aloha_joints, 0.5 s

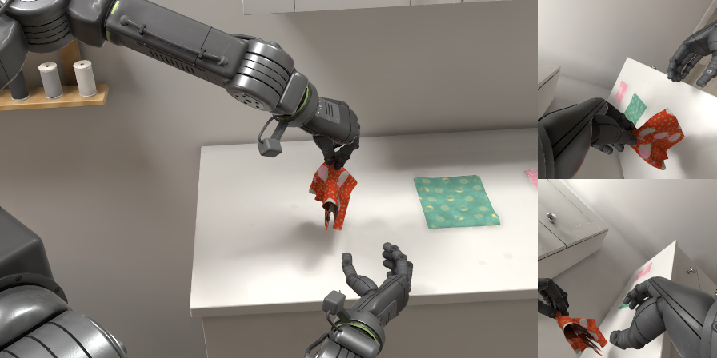R joints -3 18 -5 113 -140 19 -110, 549 -162 935, 56 83 0, 83 -56 0, 44, tips 12 11 105, 17 67 105, 3 68 105, -10 68 102, -23 70 92. L joints 112 8 -115 83 75 -49 34, 607 -52 1014, 27 27 -93, -70 71 0, 0, tips 12 -36 105, 21 -44 106, 3 -45 106, -10 -38 103, -23 -39 92. Torso joints 695. Camera -63 -586 1606, 57 57 -59, 68 -73 -4
[1.959, 0.137, -2.013, 1.447, 1.306, -0.853, 0.598, 0.00, 0.012, -0.036, 0.105, 0.021, -0.044, 0.106, 0.003, -0.045, 0.106, -0.010, -0.038, 0.103, -0.023, -0.039, 0.092, -0.044, 0.317, -0.092, 1.973, -2.449, 0.325, -1.917, 0.54, 0.012, 0.011, 0.105, 0.017, 0.067, 0.105, 0.003, 0.068, 0.105, -0.010, 0.068, 0.102, -0.023, 0.070, 0.092, 0.695]

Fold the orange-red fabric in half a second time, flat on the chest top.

[1.958, 0.136, -2.014, 1.446, 1.306, -0.853, 0.598, 0.00, 0.015, -0.057, 0.097, 0.017, -0.033, 0.102, 0.004, -0.037, 0.103, -0.010, -0.039, 0.102, -0.023, -0.039, 0.092, -0.044, 0.313, -0.091, 1.972, -2.452, 0.327, -1.917, 0.55, 0.013, 0.011, 0.104, 0.018, 0.067, 0.106, 0.003, 0.068, 0.105, -0.011, 0.069, 0.102, -0.023, 0.070, 0.092, 0.695]
